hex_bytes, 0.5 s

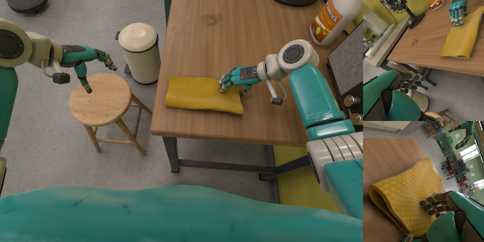R 137 403 271, -9 99 9, -98 -11 15, 42, tips 9 5 82, 14 57 83, 3 57 83, -8 57 81, -18 59 72. L -171 309 242, 15 98 -10, -55 0 -84, 61, tips 10 5 82, 14 -67 83, 2 -66 83, -8 -66 80, -18 -66 69. Camera 415, 0 91 42, 100 0 0

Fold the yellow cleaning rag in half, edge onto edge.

80584D8188008008009A180A84780080A7B77FF80179C7FE80078A8018007987FF8027FB8018008008000A3800800800800800800800800800800800800800800800
